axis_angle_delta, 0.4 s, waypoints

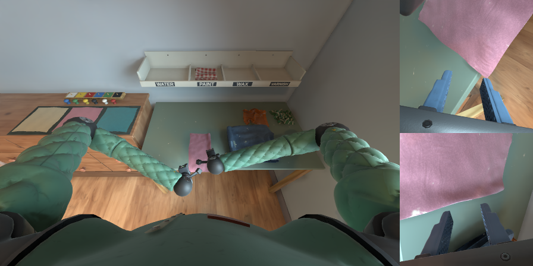R 561 -72 843, 69 3 -73, 68 31 66, 41. L 465 77 835, 70 0 -72, -69 -28 -67, 42. Base. Head 0 52. Camera 139 -1 1621, 61 0 -79, 0 -100 0

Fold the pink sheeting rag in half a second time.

right position: -10.2 -0.5 -2.7; rotation: 0.60 -0.76 -0.23 19.7; gripper: 3.7
left position: -2.0 -0.9 -2.6; rotation: 0.49 -0.61 -0.62 26.2; gripper: 3.7
base: 0.0 0.0 0.0
